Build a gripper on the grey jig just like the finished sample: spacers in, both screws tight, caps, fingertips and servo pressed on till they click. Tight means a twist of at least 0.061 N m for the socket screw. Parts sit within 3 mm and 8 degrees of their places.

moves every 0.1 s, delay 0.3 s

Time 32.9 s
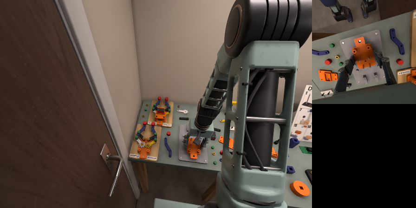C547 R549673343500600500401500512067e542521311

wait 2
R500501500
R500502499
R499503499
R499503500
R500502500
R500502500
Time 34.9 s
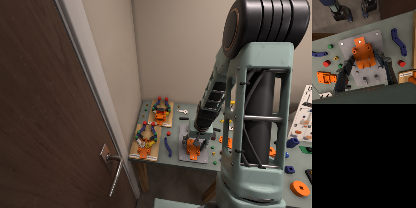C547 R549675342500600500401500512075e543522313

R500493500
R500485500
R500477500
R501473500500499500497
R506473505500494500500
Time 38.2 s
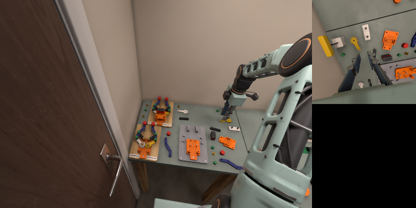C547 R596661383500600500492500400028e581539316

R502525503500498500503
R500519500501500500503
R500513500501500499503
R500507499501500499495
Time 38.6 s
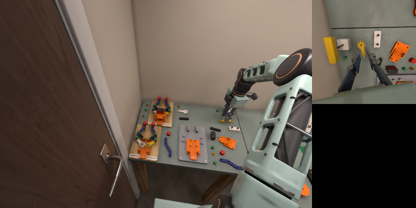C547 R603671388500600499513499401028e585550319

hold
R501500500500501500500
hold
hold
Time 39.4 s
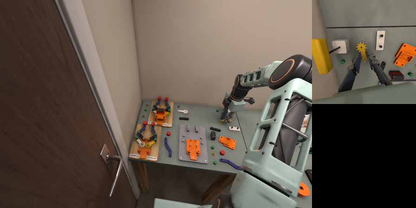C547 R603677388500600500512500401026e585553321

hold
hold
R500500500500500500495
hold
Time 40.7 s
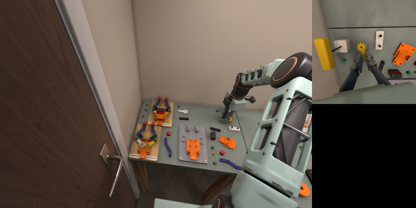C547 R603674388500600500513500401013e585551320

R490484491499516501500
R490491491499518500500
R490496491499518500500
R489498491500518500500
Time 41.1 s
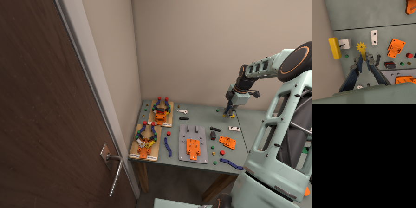C547 R601662387500600501503501400013e583542316

R489500490500519500500
R490500491499518500500
R490500490499518500500
R490500490500518500500
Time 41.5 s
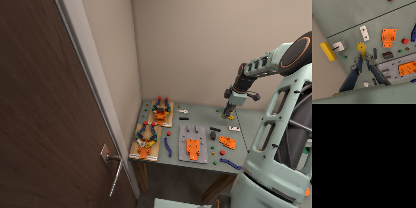C547 R597660383500600500476500403013e578537315

R490500490500518500500
R489500490500518500500
R489500490500519500500
R489499491500519500500
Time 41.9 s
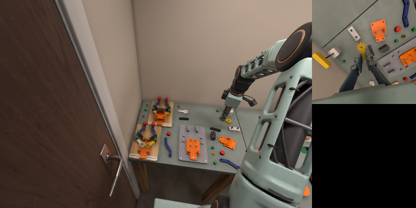C547 R593660378500600500450500413013e574533314

R490500491499518501500
R490500491499517500500
R490500490500518500500
R490499490500518500500
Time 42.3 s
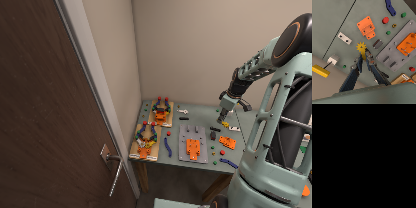C547 R589660374500600500430501428013e569529313

R490499490500518500500
R490500491500518500500
R490500491500518500500
R490500491499518500500
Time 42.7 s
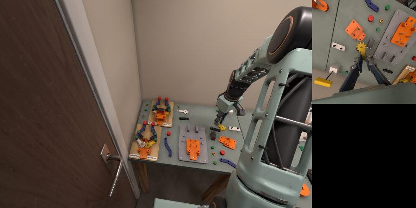C547 R584660370500600500413500450013e565526312

R489500490499518500500
R490500490500518500500
R490500491500518500500
R490501490500518501500
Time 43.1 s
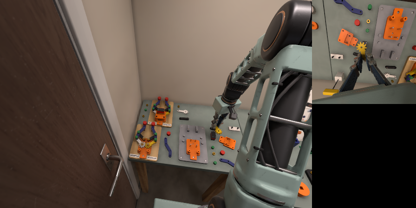C547 R579660366500600500402500479013e560524311

R490500490500518500500
R490500490500518500500
R489500491500518500500
R489500490499518500500
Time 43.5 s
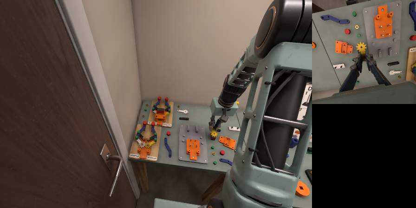C547 R575660361500600500400500507013e555521310

R489499490499518500500
R490500490500518500500
R490500491500518500500
R490500490500518500500
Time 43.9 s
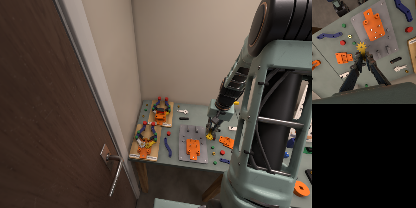C547 R571660357500600500405500531013e550519308

R490500491500518500500
R490501491500518500500
R490502490499518500500
R490503492500517500500
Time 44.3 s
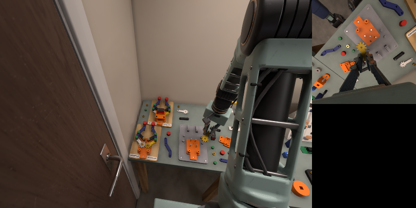C547 R566660353500600500417500556013e545517307

R492507493500515500500
R494511494500510500500
R496513496500505501500
R499512499500502500500
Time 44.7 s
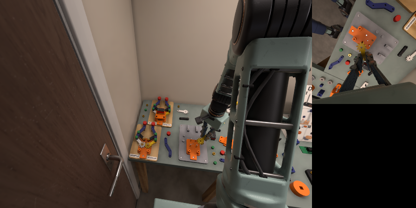C547 R562660349500600500435500576013e541516306

R500507500
hold
hold
hold
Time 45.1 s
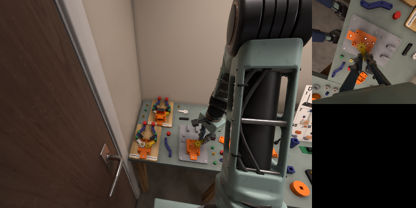C547 R560666347500600500446500584013e540519309

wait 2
R501500501
R501501501500499500500
R500502501
R500503501
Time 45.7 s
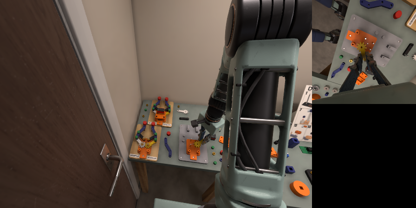C547 R560666347500600500446500584013e540519309

R500504500
R500505500
R500506500
R500505500
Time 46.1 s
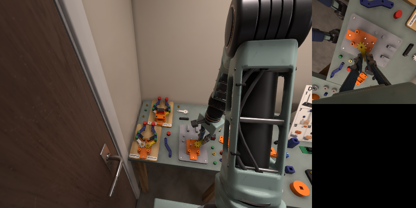C547 R560667347500600500445500584013e541520310

R500505500
R500505500
R500505500
R500504500
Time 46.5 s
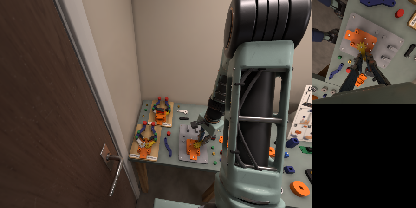C547 R560669347500600500445500584013e541521312

R500504500
R500504500
R500503500
R500502500
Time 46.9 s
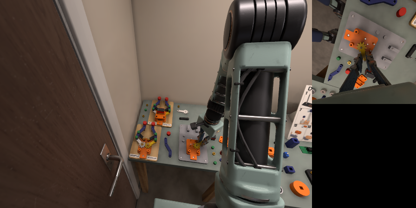C547 R560671347500600500445500584013e542522313

hold
hold
hold
R500500500500500500515
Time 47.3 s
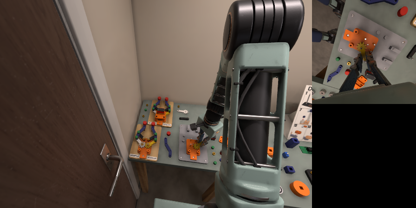C547 R560673347500600500445500584013e542523314

R500500500500500500506
hold
hold
hold
hold
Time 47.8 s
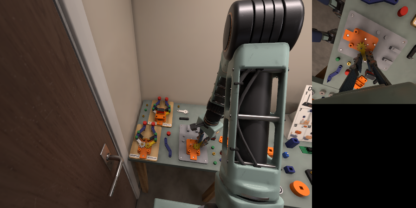C547 R560673347500600500445500584019e542523314

R500494500
R500486500
R500477500
R499473501500498500500
R498475506500493500500
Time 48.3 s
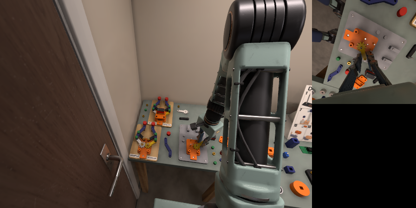C547 R560671347500600500445500584019e542523313

R496480511500487500500
R495489515499483500500
R495497516500482500500
R495501516500482500500
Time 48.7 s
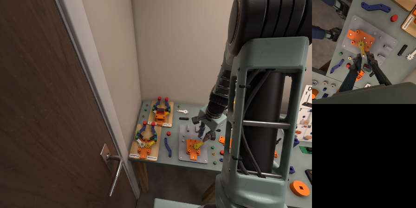C546 R559660349500600501439500579019e540517306

R495501516500483500500
R494501516500482500500
R494501516500482500500
R495501515500483500500e499506507
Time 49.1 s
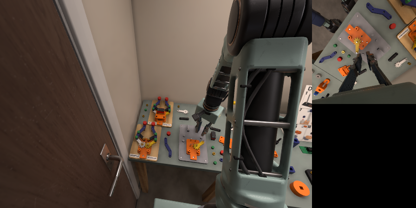C547 R557658356500600500420500560019e540517307

R495501515500483500504
R495501515500482500500
R495501515500482500500
R496501515500483501500
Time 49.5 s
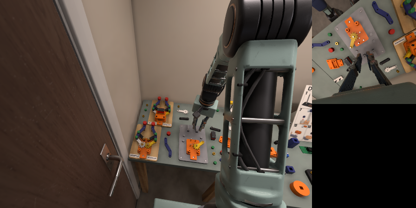C547 R555659363500600500407500537020e540520310

R495501516501483501500
R495501516501482500497
R495501515500482500500
R494501515500483500500
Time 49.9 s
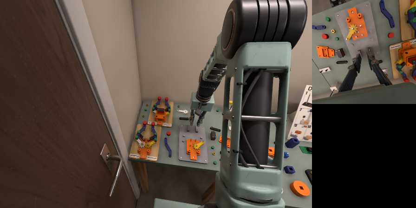C547 R552659370500600499401500511023e542522313

R495501515501483500500
R494501516501482500500
R495501516500483500500
R495501515500483500500
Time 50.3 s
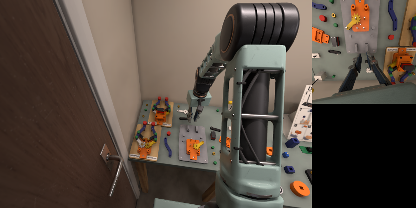C547 R550660376500600500401500484020e543525316

R495501515500483500505
R495501514500482500500
R495501515500482500500
R495501515501483500497
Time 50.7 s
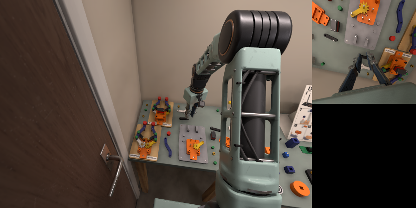C547 R548660383500600500409500458020e544529319

R495501515501483500500
R494501516500482500500
R494501516500482500500
R495501516500482500500
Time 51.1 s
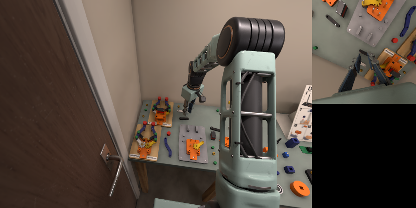C547 R546660389500600500422500438025e546533322

R495501515500482500500
R495501516501483501500
R495502516501483500504
R495504515500483500500
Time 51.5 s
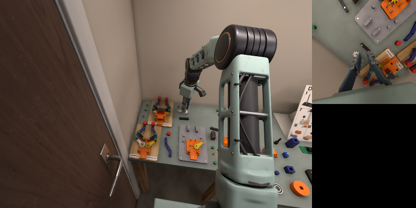C547 R543661396500600499444500417022e547538326

R494507515500483500500
R496517514501485500500
R497526510501488500500
R498527505
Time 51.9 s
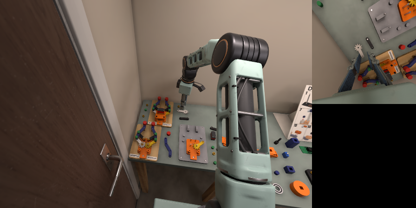C547 R540662403500600499468499405026e548543330

R499525502
R500519500500500500503
R500513500
R500507500501500500497
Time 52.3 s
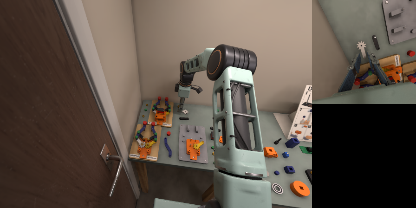C547 R539671406500600500481500402026e549552334

hold
hold
hold
hold
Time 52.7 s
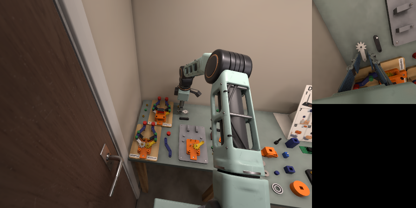C547 R539678407500600500481500402027e548556336

R500500500500500500484
hold
hold
hold
hold
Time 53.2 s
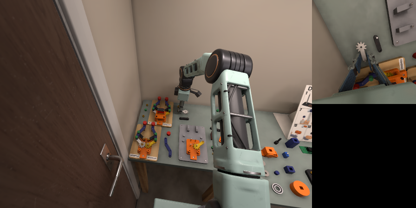C547 R539677407500600500481500402018e548556336

hold
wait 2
R500493500
R500486500
R499477500
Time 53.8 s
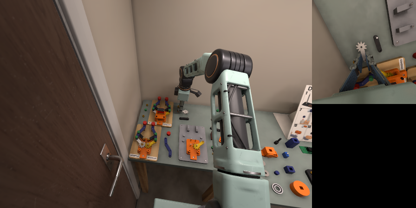C547 R539677407500600500481500402013e548556336

R499473499
R500470493499502500500
R500471485499505500500
R500481474500508500500
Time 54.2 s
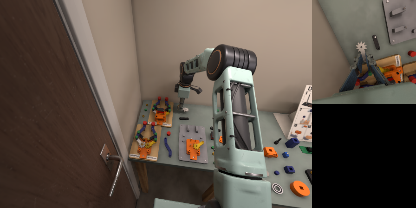C547 R539670407500600501481501402013e548552334

R500493466500511500500
R501500463499512500500
R501500462499512500500
R500500462499512500500
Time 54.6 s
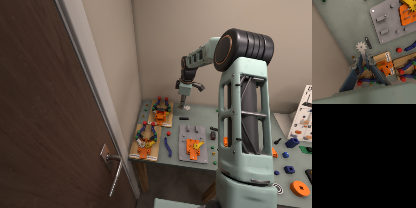C547 R539660398500600501473501404013e548540328

R500500462499512500500
R500500462499512500500
R500499462499512500500
R499499462499512500500
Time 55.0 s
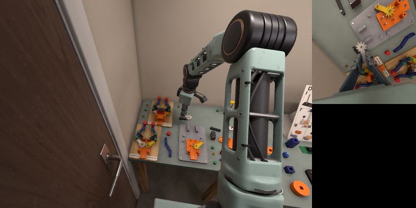C547 R539660384500600501457501410013e547530320

R499500463499512500500
R500501464499512500500
R500502465499511500500
R499506470500509500500
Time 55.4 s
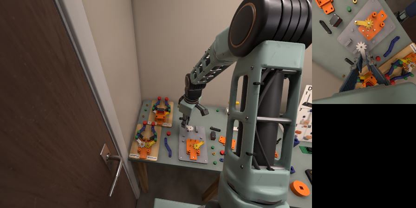C547 R539660365500600500439501420013e545521312

R499510479500506500500
R500512490499503500500
R501512497
R500507500
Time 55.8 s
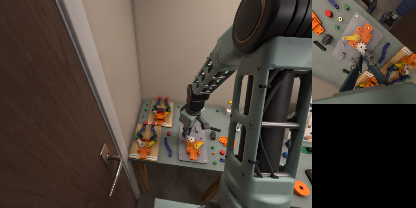C546 R539662351500600501428501431013e543517306

R500502500
hold
hold
hold
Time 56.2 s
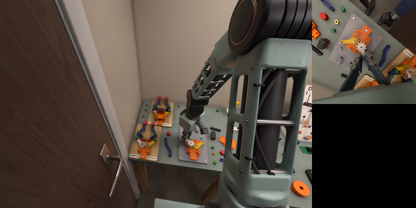C547 R539666350500600500427500432013e543518308

hold
R500501501
R501502501
R501502501
R501503500
R501504500
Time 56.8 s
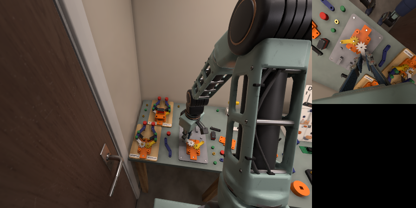C547 R540666350500600500427500432013e543518308

R500505500
R500505500
R500505500
R500505500
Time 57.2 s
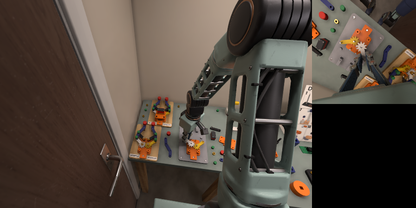C547 R540668350500600500427500432013e543519309

R500505500
R500505500
R500505500
R500504500
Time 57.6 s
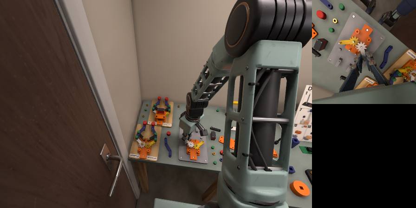C547 R540670350500600500427500432013e543521311

R500504500
R500503500
R500502500
R500502500
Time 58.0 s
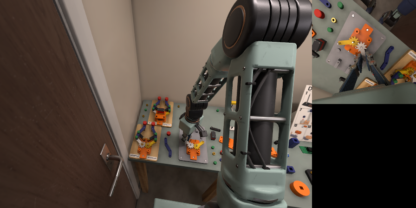C547 R540672350500600500427500432013e543522313

hold
hold
R500501500500501500514
R500501500500501500506
